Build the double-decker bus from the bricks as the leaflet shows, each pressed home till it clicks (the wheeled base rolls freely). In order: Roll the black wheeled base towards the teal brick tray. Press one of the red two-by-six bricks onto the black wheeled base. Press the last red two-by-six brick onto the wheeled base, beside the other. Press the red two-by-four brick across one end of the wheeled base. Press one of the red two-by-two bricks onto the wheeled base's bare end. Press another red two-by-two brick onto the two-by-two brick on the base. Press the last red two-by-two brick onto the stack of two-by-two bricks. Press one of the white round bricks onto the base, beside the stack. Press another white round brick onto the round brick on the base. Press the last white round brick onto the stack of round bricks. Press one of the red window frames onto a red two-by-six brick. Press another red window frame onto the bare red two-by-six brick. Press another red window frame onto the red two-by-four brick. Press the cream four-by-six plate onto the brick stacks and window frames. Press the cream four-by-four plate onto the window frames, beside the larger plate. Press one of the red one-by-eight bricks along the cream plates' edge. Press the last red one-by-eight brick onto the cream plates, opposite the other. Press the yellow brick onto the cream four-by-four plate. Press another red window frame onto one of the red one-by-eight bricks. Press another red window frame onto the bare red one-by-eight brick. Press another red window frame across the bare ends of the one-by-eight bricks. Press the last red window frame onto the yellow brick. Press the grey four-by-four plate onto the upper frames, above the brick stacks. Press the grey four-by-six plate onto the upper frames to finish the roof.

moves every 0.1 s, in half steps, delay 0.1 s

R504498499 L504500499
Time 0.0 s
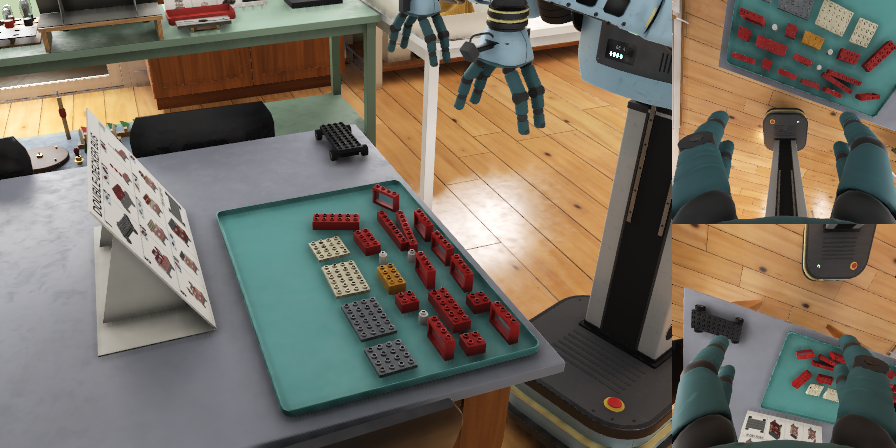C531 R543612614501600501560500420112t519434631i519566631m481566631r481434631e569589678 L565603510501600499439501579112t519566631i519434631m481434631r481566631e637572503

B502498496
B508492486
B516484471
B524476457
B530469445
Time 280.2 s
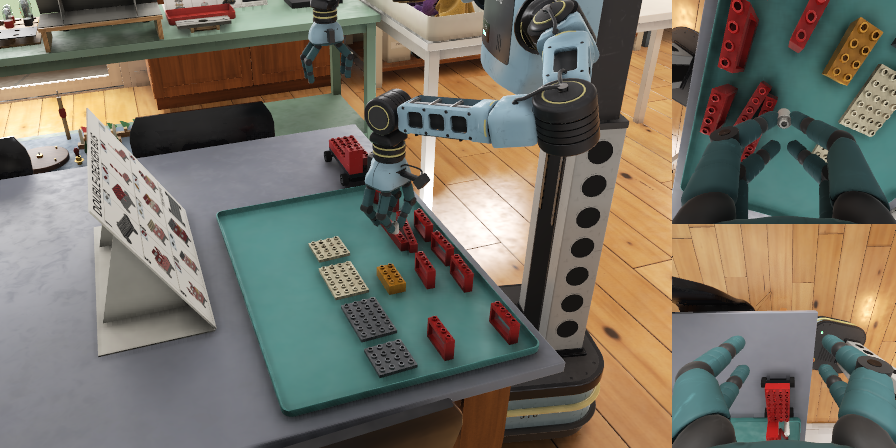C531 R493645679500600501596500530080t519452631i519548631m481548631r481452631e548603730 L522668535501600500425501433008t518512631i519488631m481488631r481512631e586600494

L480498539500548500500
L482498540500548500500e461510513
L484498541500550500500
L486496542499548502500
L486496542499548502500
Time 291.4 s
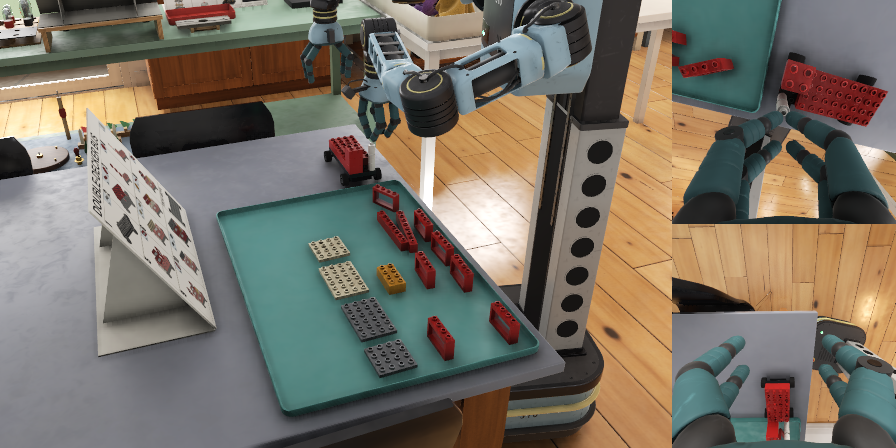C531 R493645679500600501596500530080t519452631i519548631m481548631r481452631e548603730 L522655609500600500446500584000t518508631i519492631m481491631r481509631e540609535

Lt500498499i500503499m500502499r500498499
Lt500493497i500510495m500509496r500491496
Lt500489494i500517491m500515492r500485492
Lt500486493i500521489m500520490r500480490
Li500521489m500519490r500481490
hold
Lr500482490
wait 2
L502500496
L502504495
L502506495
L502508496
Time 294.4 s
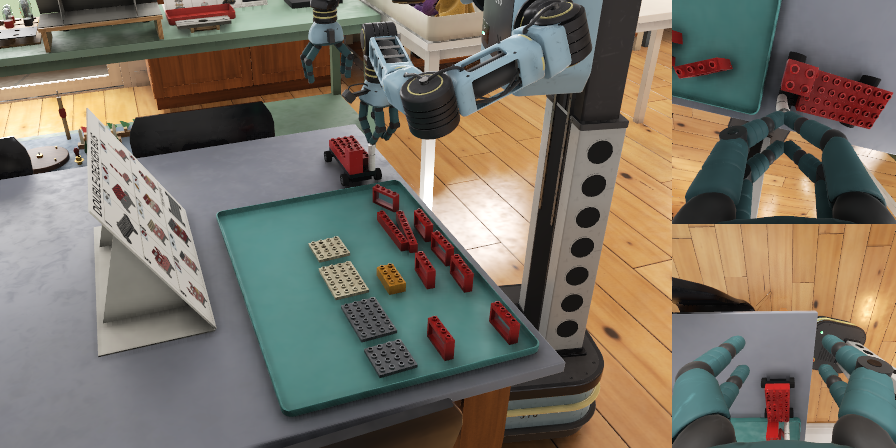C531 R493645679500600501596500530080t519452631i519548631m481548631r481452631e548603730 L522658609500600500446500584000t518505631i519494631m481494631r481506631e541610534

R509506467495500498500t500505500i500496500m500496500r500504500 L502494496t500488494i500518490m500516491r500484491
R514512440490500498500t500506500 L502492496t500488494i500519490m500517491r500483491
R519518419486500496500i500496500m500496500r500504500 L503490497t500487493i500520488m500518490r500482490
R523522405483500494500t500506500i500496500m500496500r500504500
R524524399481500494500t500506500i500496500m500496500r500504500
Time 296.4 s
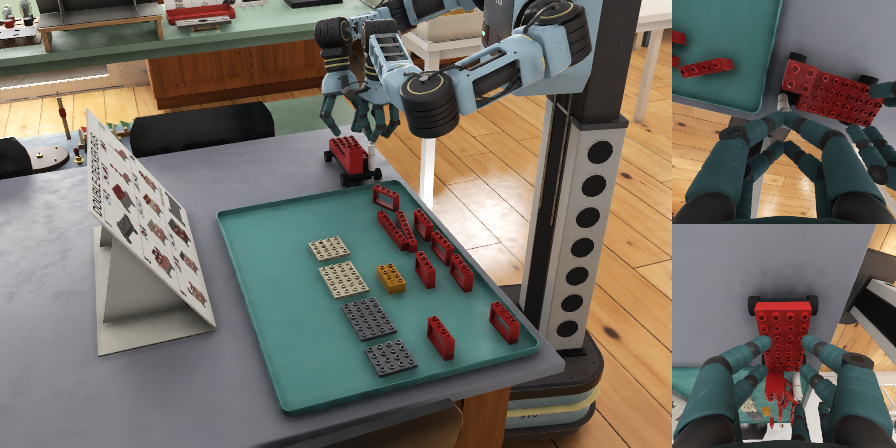C531 R504662630510594468595499530028t519480631i519525631m481525631r481474631e539619712 L522656608500600500446500584000t518505631i519495631m481495630r481505630e541610534

Rt500505500i500494500m500494500r500506500
Rt500505500i500494500m500494500r500506500
Rt500505500i500494500m500494500r500506500
R502498496t500505500i500494500m500494500r500506500
Rt500505500i500494500m500494500r500506500
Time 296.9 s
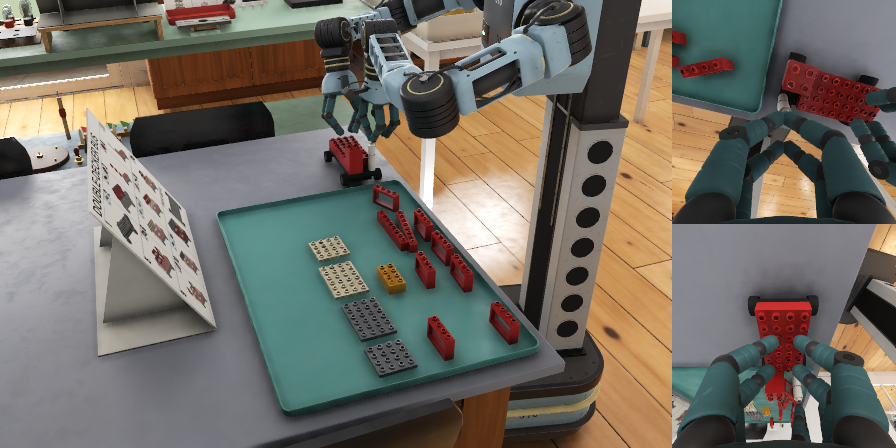C531 R504662630510594468596499530013t519488631i519517631m481516631r481483631e539619712 L522656608500600500446500584000t518505631i519495631m481495630r481505630e541610534

Rt500505500i500494500m500494500r500506500
Rt500505500i500494500m500494500r500506500
Rt500504500i500494500m500494500r500506500
Rt500503500i500494500m500494500r500506500
Rt500501500i500497500m500497500
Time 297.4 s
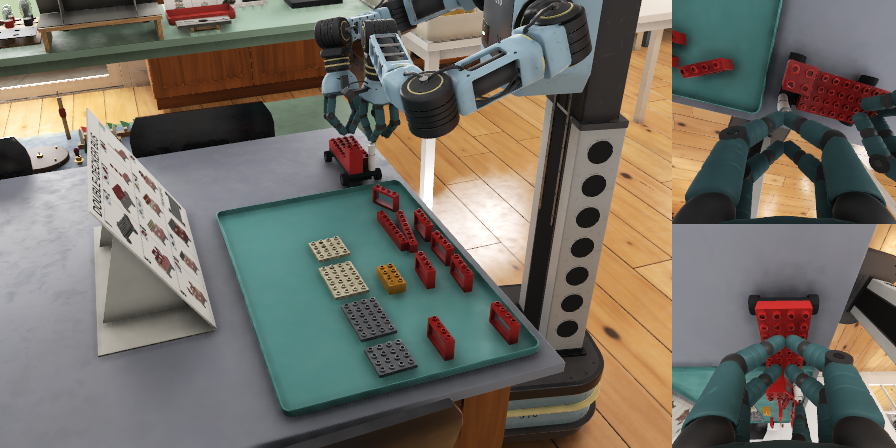C531 R504662630510594468596499530000t519494631i519509632m481508631r481491631e539619712 L522656608500600500446500584000t518505631i519495631m481495630r481505630e541610534

R503502499t500505498i500492497m500493497r500507497
R502506501t500510495i500485492m500486493r500514493
R502512501t500514493i500479488m500480489r500520489
R502512501
R503512499
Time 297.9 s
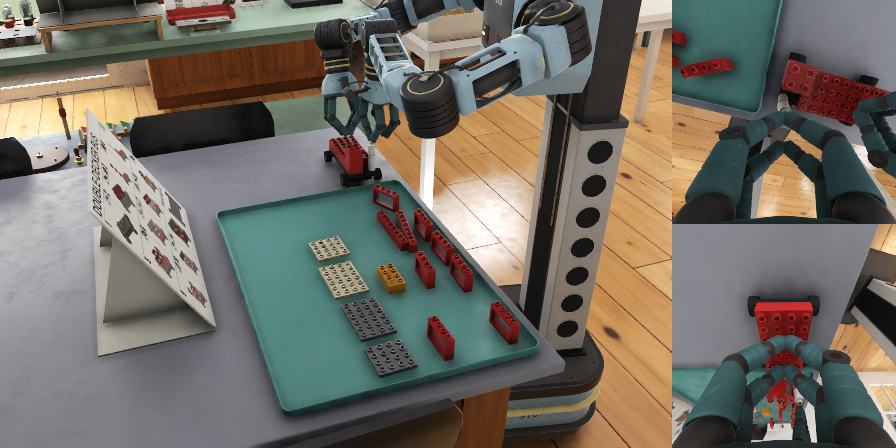C531 R504663630510594468596499530000t519496631i519506631m481505631r481494631e539620712 L522656608500600500446500584000t518505631i519495631m481495630r481505630e541610534

R503510499r500518490
R503508499
R503508499
R503506499
R503506499
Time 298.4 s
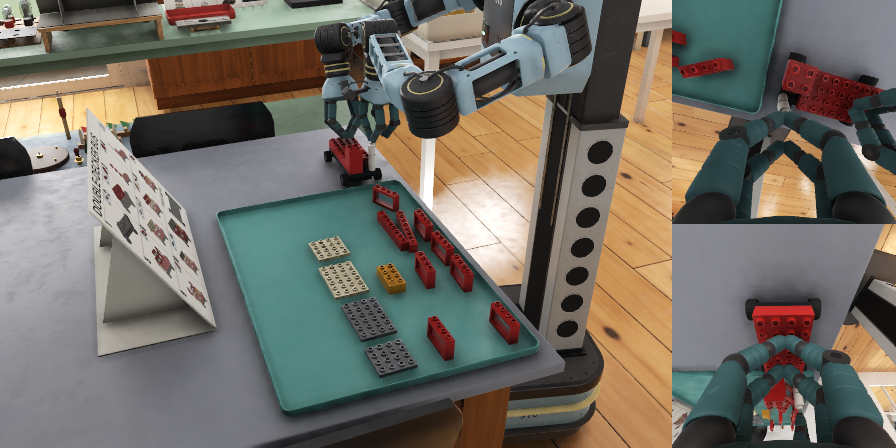C531 R504666630510594468596499530000t519496631i519507631m481505631r481494631e540620712 L522656608500600500446500584000t518505631i519495631m481495630r481505630e541610534

hold
R502504501
R502498501
hold
hold
hold
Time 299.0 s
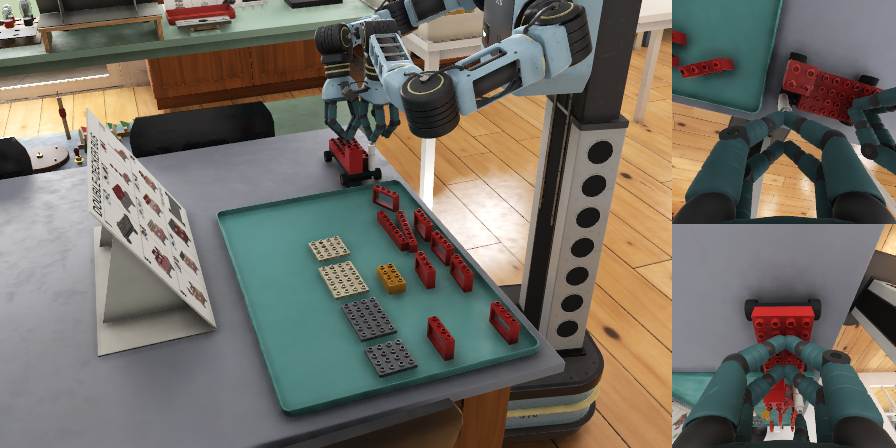C531 R504666630510594468596499530000t519496631i519506631m481505631r481494631e540620712 L522656608500600500446500584000t518505631i519495631m481495630r481505630e541610534

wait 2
R501500498
R501502498
hold
R503504499
hold
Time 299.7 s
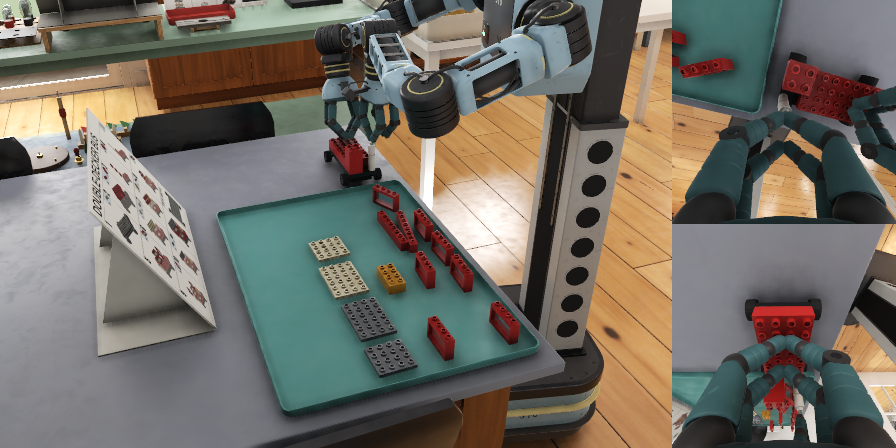C531 R504666630510594468596499530000t519496631i519506631m481505631r481494631e540621712 L522656608500600500446500584000t518505631i519495631m481495630r481505630e541610534

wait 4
L499500502
L498502504
R502502501 L500504504
L501504503
L502504501
